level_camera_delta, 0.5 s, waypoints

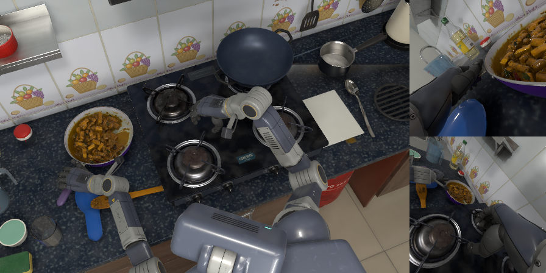R -23 1089 723, -15 99 8, -87 -17 47, 47, tips 15 16 125, 21 78 125, 4 78 125, -12 78 121, -28 80 109. L -481 1349 657, -39 91 15, 85 42 -32, 0, tips 64 -96 79, 23 -69 99, 4 -71 104, -13 -66 98, -30 -59 85. Base. Camera 1351, -2 85 53, 100 2 0

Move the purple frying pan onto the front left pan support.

R500500500500500500501t499500500i500500500m500500500r500500500l500500500 L500501500500500500500t500501501i499515481m501516479r501515479l500503497 B500500500
